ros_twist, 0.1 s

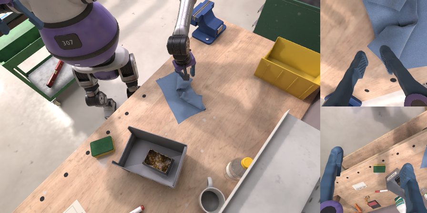R 375 31 421, 0 0 -100, 0 100 0, 100. L 371 556 61, -6 19 -98, 27 -94 -20, 24. Camera 896 475 783, -46 -7 -89, 6 99 -11

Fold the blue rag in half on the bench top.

right_twist: {linear: {x: 0.000, y: 0.000, z: 0.000}, angular: {x: 0.00, y: 0.00, z: 0.00}}
right_gripper: {position: 0.100}
left_twist: {linear: {x: -0.014, y: 0.016, z: -0.035}, angular: {x: -0.45, y: -0.14, z: -0.04}}
left_gripper: {position: 0.024}
